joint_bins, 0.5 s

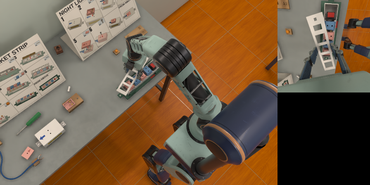R joints -25 33 -29 118 27 36 50, 455 6 98, 0 0 -100, -95 -30 0, 53. Torso joints 386. Base. Camera 26 489 1467, 23 -29 -93, -69 -72 6

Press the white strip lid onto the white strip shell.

131 127 112 141 144 124 150 83 128 128 128 128
